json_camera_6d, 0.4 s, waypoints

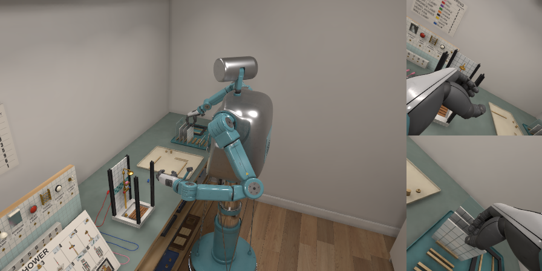R -96 -81 2297, -13 87 48, -94 -27 23, 12, tips 15 33 125, 21 60 125, 4 60 125. L -175 183 1472, -5 -21 98, 100 3 6, 31, tips 15 -23 125, 21 -70 125, 4 -70 125. Base. Camera 1125, 6 -89 -46
{"right": {"position": [-0.096, -0.081, 2.297], "rotation": [-0.328, 0.414, -0.849, -0.936, -0.266, 0.232], "gripper": 0.012, "thumb": [0.015, 0.033, 0.125], "index": [0.021, 0.060, 0.125], "middle": [0.004, 0.060, 0.125]}, "left": {"position": [-0.175, 0.183, 1.472], "rotation": [0.044, -0.977, -0.211, 0.998, 0.032, 0.059], "gripper": 0.031, "thumb": [0.015, -0.023, 0.125], "index": [0.021, -0.070, 0.125], "middle": [0.004, -0.070, 0.125]}, "base": [0.000, 0.000, 0.000]}

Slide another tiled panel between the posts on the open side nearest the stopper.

{"right": {"position": [-0.096, -0.075, 2.304], "rotation": [-0.329, 0.415, -0.848, -0.935, -0.266, 0.232], "gripper": 0.012, "thumb": [0.015, 0.033, 0.125], "index": [0.021, 0.060, 0.125], "middle": [0.004, 0.060, 0.126]}, "left": {"position": [-0.175, 0.183, 1.472], "rotation": [0.044, -0.976, -0.211, 0.998, 0.032, 0.059], "gripper": 0.031, "thumb": [0.016, -0.023, 0.125], "index": [0.021, -0.070, 0.125], "middle": [0.004, -0.069, 0.125]}, "base": [0.000, 0.000, 0.000]}
